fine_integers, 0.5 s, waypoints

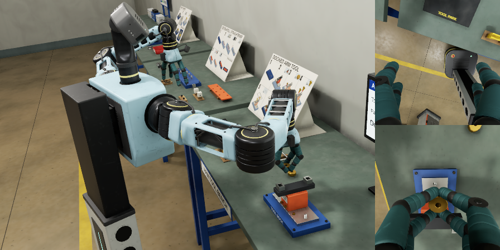R 376 -336 131, 0 0 -100, 95 -31 0, 0, tips 19 -4 129, 19 9 129, -19 8 129, -19 -7 130. L 374 326 283, 0 0 -100, 0 -100 0, 112, tips 19 66 131, 19 -66 131, -19 -66 131, -19 66 131. Base. Camera -420 -1189 807, 44 80 -40, 85 -52 -12
37631,-33573,13133,-25404,-18431,32,0,1949,-446,12903,1857,883,12936,-1857,822,12899,-1857,-733,12957,37409,32603,28305,-31389,6,-71,11170,1857,6610,13104,1857,-6610,13103,-1857,-6611,13103,-1857,6612,13103,0,0,0

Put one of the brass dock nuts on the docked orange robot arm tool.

38405,-33440,12891,-25331,-18505,92,0,1878,213,12579,1857,-263,12348,-1857,-309,12301,-1857,528,12299,38292,32736,27953,-31401,1,39,11170,1857,6611,13104,1857,-6610,13103,-1857,-6610,13103,-1857,6615,13101,-1226,-247,7
